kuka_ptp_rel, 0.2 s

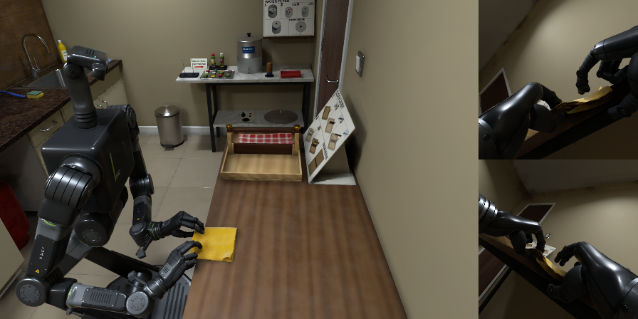R joints -26 15 11 110 135 -54 -111, 333 -186 -6, 67 65 -36, 27 23 93, 48, tips 15 16 124, 23 78 125, 7 78 125, -10 40 66, -21 39 60. L joints 6 3 -76 96 -102 -73 91, 341 -101 9, 93 -4 -36, -36 2 -93, 1, tips 16 -41 122, 23 -57 125, 7 -57 124, -10 -41 57, -21 -41 52. Torso joints 253. Base. Camera 518 -932 833, -3 84 -54, 100 0 -4

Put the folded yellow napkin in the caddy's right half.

R: PTP_REL {A1 0.87, A2 -1.63, A3 0.33, A4 -1.73, A5 1.04, A6 -2.51, A7 -4.40}
R: GRIP(49.1)
R: SET_middle({middle_x 0.0, middle_y 0.9, middle_z 0.0})
L: PTP_REL {A1 0.00, A2 -0.01, A3 -0.01, A4 -0.11, A5 0.00, A6 -0.03, A7 0.09}
L: GRIP(0.0)
L: SET_middle({middle_x 0.5, middle_y 1.1, middle_z 0.4})
L: SET_ring({ring_x -0.4, ring_y -0.8, ring_z -1.0})
